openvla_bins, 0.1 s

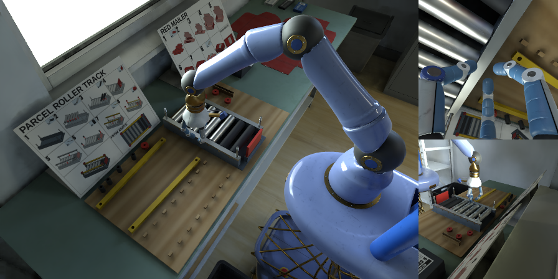R -41 -13 1044, 2 61 79, -56 66 -50, 25, tips 0 -27 145, 15 9 145, -15 8 145. Base. Camera 900, 0 -61 -79

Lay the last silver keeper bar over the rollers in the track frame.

128 126 125 128 128 128 96 128 128 128 128 128 128 128 128 128 128 128 128
